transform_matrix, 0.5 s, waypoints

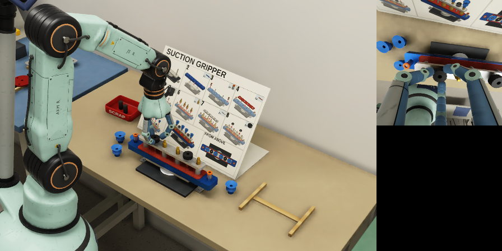R 301 28 969, 0 0 -100, -12 -99 0, 28, tips 0 -20 146, 22 5 146, -16 16 146. Base. Camera -428 -1112 1966, 49 65 -58, 81 -59 2
matrix: 0.992 -0.124 -0.005 0.301 -0.124 -0.992 0.001 0.028 -0.005 0.000 -1.000 0.969; gripper: 0.028; thumb: 0.000 -0.020 0.146; index: 0.022 0.005 0.146; middle: -0.016 0.016 0.146
base: 0.000 0.000 0.000

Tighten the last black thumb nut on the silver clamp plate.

matrix: 1.000 0.020 -0.005 0.301 0.020 -1.000 0.000 0.028 -0.005 0.000 -1.000 0.967; gripper: 0.008; thumb: 0.000 0.001 0.135; index: -0.009 -0.006 0.128; middle: 0.009 -0.006 0.128
